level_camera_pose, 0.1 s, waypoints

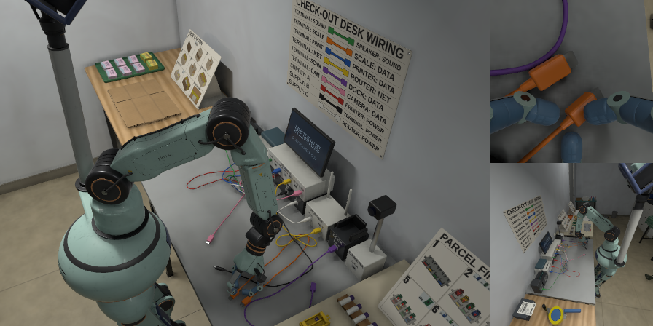R -23 1106 719, -34 86 -37, -93 -25 26, 23, tips 0 -20 132, 17 10 132, -17 10 133. Base. Camera 1112, 0 63 77, 100 0 0
R494776430466586463407475526023t500500500i500500500m500500500 B500500500

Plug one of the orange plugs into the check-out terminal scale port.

R494776430466587464407474527023
